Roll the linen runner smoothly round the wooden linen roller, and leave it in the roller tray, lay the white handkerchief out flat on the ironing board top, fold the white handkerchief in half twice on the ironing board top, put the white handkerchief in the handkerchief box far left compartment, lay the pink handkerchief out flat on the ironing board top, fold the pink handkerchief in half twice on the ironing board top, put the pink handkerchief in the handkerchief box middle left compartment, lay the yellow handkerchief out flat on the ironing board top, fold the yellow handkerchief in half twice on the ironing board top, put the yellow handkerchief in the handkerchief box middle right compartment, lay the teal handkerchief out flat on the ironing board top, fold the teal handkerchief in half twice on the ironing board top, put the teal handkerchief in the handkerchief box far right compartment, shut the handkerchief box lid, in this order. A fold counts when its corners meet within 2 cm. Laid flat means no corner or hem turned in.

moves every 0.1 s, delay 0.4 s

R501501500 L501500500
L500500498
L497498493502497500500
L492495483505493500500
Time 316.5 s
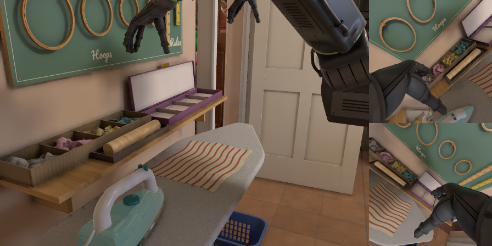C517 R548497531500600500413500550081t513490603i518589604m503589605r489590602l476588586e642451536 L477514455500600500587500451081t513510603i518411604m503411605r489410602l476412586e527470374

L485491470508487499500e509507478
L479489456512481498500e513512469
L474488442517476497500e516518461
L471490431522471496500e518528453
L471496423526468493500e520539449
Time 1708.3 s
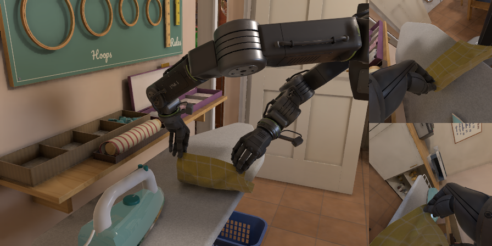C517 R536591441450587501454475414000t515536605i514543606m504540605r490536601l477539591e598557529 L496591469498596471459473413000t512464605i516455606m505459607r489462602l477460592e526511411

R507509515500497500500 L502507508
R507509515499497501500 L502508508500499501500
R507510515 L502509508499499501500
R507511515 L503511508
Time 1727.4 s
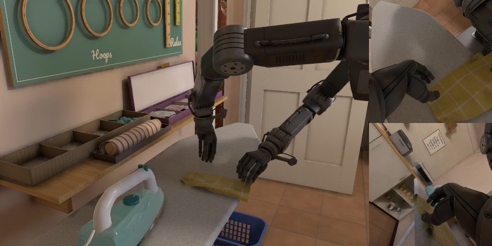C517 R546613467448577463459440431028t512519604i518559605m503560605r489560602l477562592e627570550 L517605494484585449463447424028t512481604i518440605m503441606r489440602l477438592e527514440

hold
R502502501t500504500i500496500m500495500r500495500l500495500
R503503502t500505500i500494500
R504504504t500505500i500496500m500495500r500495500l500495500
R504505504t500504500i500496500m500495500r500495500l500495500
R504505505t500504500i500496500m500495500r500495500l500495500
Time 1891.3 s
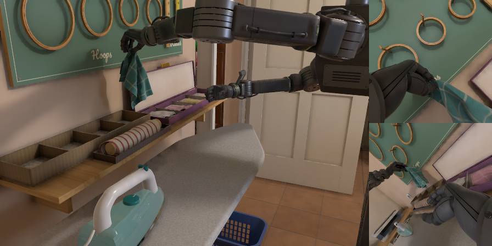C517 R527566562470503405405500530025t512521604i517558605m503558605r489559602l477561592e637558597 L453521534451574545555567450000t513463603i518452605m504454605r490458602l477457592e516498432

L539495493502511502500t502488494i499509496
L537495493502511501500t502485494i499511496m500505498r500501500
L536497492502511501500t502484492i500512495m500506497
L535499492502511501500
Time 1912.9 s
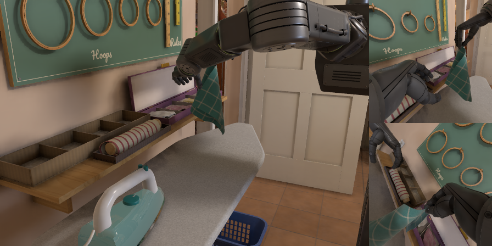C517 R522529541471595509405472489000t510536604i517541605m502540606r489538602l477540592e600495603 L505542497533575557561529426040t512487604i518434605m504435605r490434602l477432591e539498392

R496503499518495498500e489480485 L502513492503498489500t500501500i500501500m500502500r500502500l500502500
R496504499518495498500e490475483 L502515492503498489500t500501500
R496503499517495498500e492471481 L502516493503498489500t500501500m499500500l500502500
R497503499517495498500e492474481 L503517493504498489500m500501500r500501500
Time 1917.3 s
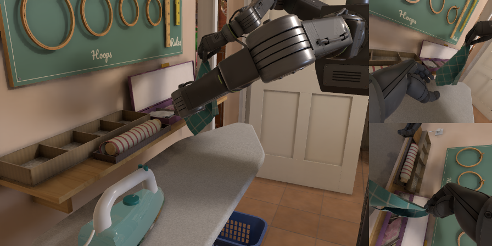C517 R516530543470571564409500457000t510537604i517541605m502540606r489538602l477540592e590473584 L507560488555546569576506435030t512482604i518439605m503439605r490439602l476437591e540509390

hold
hold
hold
hold
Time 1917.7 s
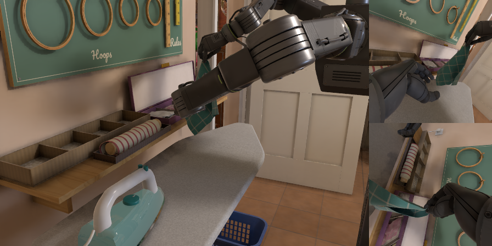C517 R516530543470571564409500458000t510537604i517541605m502540606r489538602l477540592e590473584 L507560488555546569576506435030t512482604i518439605m503439605r490439602l476437591e540509390

hold
hold
hold
hold
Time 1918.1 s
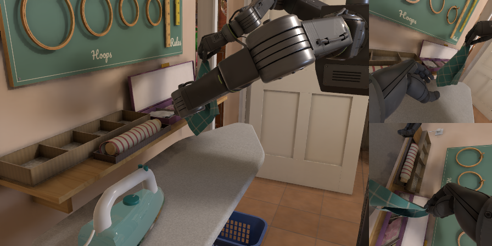C517 R516530543470571564409500458000t510537604i517541605m502540606r489538602l477540592e590473584 L507560488555546569576506435030t512482604i518439605m503439605r490439602l476437591e540509390

hold
hold
hold
hold
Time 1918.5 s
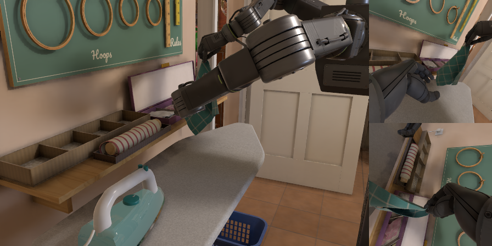C517 R516530543470571564409500457000t510537604i517541605m502540606r489538602l477540592e590473584 L507560488555546569576506435030t512482604i518439605m503439605r490439602l476437591e540509390

hold
hold
hold
hold
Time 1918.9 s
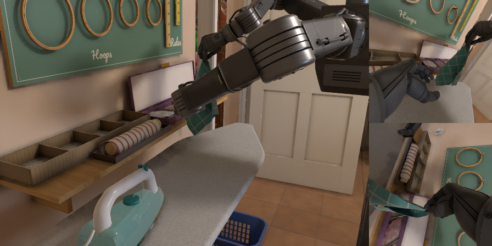C517 R516530543470571564409500458000t510537604i517541605m502540606r489538602l477540592e590473584 L508560488555546569576506435030t512482604i518439605m503439605r490439602l476437591e540509390

hold
hold
hold
hold
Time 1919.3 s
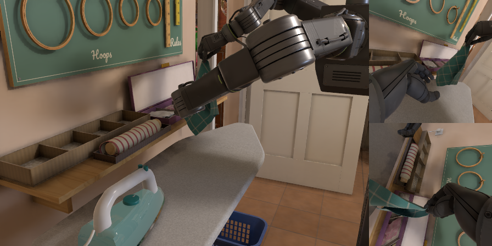C517 R516530543470571564409500458000t510537604i517541605m502540606r489538602l477540592e590473584 L507560488555546569576506435030t512482604i518439605m503439605r490439602l476437591e540509390

hold
hold
hold
L503504508502500498500l500501500
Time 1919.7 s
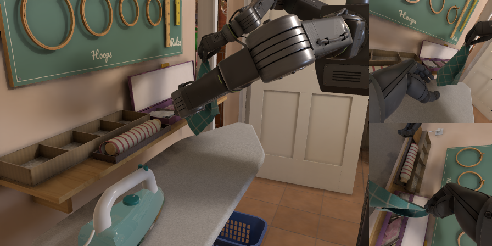C517 R516530543470571564409500457000t510537604i517541605m502540606r489538602l477540592e590473584 L507560488555546569576506435030t512482604i518439605m503439605r490439602l476437591e540509390

L504507515503501496500r500501500
L505511521505502494500
L504512523506502493500
L504513523506502492500t501495500i500503500m500501500
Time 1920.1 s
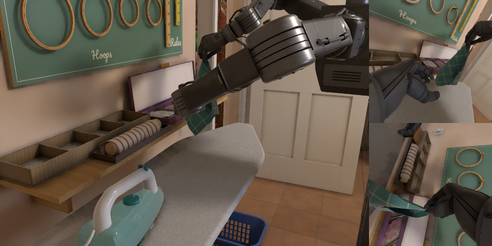C517 R516530543470571564409500457000t510537604i517541605m502540606r489538602l477540592e590473584 L507560488555546569576506435030t512482604i518439605m503439605r490439602l476437591e540509390

L504513523506502492500t500499500i500501500
L505513523506502492500t500495500i500503500m500501500
L506513523507502493500t500502500i500499500l501501500
L507514523507501493500
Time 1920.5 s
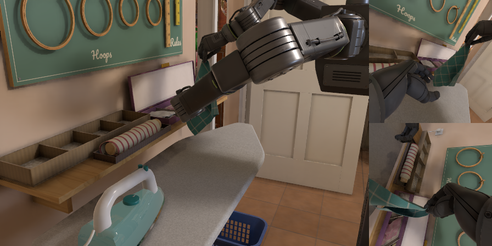C517 R516530543470571564409500458000t510537604i517541605m502540606r489538602l477540592e590473584 L508562493559540570575505434030t512482604i518439605m503439605r490440602l476437591e536511394

L507514523507501492500i500499500
L506513523506501492500t500501500
L506513523506502492500r500501500
L505512523506502493500
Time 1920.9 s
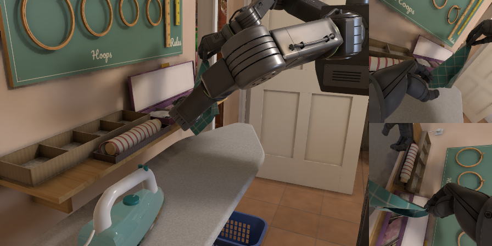C517 R516530543470571564409500458000t510537604i517541605m502540606r489538602l477540592e590473584 L510566500564530571574503432025t513478604i518442605m503440605r490440602l477438591e530515401

L505513523506502493500
L505514524506502492500t500495500i500503500m500501500
L505514524506502492500t500499500i500501500l500501500
L506515524506502492500t500495500i500503500m500501500
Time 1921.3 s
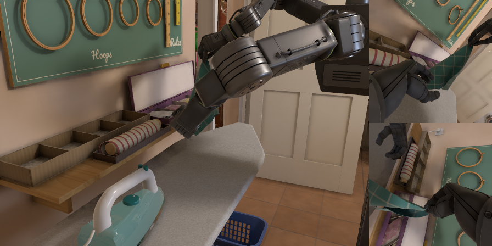C517 R516530543470571564409500458000t510537604i517541605m502540606r489538602l477540592e590473584 L511569507567520572573502431028t513481604i518441605m503440605r490440602l477438591e526520408

L505513523506501493500t500502500i500499500
L504510517505501495500
L503506510
Lt500501500
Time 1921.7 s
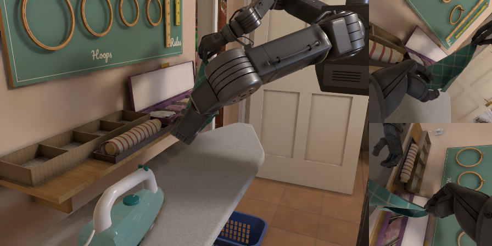C517 R516530543470571564409500458000t510537604i517541605m502540606r489538602l477540592e590473584 L512573515570509571571500429024t513478604i518442605m503441605r490441602l477439591e524526415

hold
hold
L507499505
L513497511
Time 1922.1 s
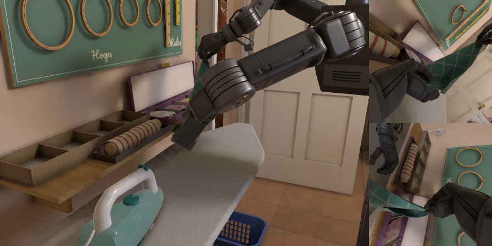C517 R516530543470571564409500458000t510537604i517541605m502540606r489538602l477540592e590473584 L513576520572501570570500428026t513480604i518442605m503441605r490441602l477439591e523531422

L517497515
L518497516
L516498514
L515499513
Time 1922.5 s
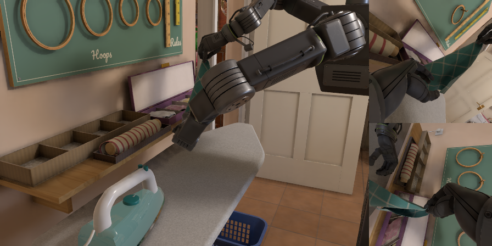C517 R516530543470571564409500457000t510537604i517541605m502540606r489538602l477540592e590473584 L514576521572500570570500428026t513480604i518441605m503441605r490441602l477439591e523532422

L513500512500500499500
L511501510
L509502509
L508502507
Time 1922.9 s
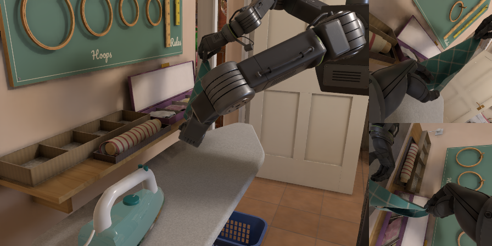C517 R516530543470571564409500458000t510537604i517541605m502540606r489538602l477540592e590473584 L519575526572501570570500428026t513480604i518441605m503441605r490441602l477439591e523533423

hold
hold
hold
hold
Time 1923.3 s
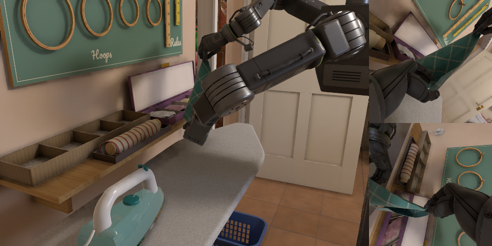C517 R516530543470571564409500458000t510537604i517541605m502540606r489538602l477540592e590473584 L522575529572500570570499428026t513480604i518441605m503441605r490441602l477439591e523534424

Lt500498500i500503500m500502500r500502500l500503500
Li500501500m500501500r500505500l500504500
Lt501491498i500504499m500502499
Lt500497500i500503500m500503500
Lt500494499i500504499m500501500
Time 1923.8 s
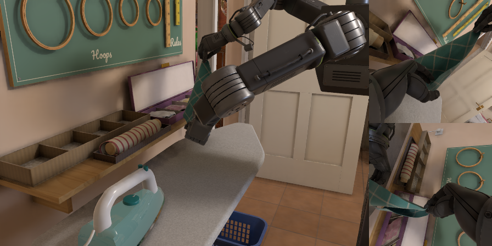C517 R516530543470571564409500458000t510537604i517541605m502540606r489538602l477540592e590473584 L523575530572500570570499428026t513480604i518441605m503441605r490441602l477439591e523535425

Lt499502501i500500501
Lt500498500i500501500m500501500
Lt501491498i500505499m500503500
Lt500499500i500503500m500504500r500502500l500503500
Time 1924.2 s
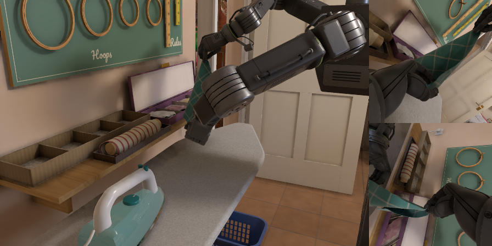C517 R516530543470571564409500458000t510537604i517541605m502540606r489538602l477540592e590473584 L523575530572500570570499428017t513474604i518445605m503444605r490445602l477443591e523535425

L501501500t500499501i500503501m500504501r500504500l500504500
Lt499502501i500499500m500499500l500504500
Lt500492498i500504498m500502499
Lt500497500i500503500m500505500r500504500l500503500
L502502500t500498501m500504501r500505500l500504500
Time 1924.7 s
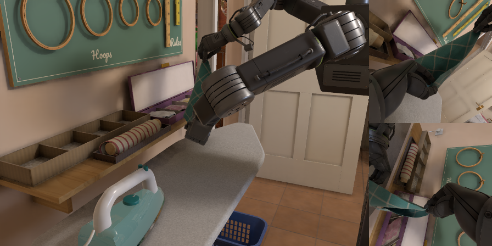C517 R516530543470571564409500458000t510537604i517541605m502540606r489538602l477540592e590473584 L523575530572500570570499428008t513469603i518449605m503447605r490446602l477444591e523535425

Lt500500501i500502501m500504500l500504500
Lt500497501i500505500m500505500r500505500l500504500
Lt500496500i500506500m500506500r500505500l500504500
L501501500t500495500i500506499m500505500r500505500l500504500
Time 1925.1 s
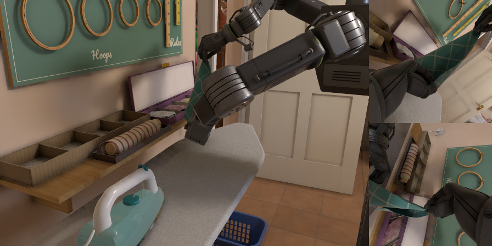C517 R516530543470571564409500457000t510537604i517541605m502540606r489538602l477540592e590473584 L523575530572500570570499428004t513467603i518452604m503449605r490450602l477448591e523535425

Lt500493499i500507498m500506499r500505500l500504500
Lt500492499i500506498r500504500l500505500
Lt501488495i499508497m500503498l500505500
Lt502480492i498512495m501505497
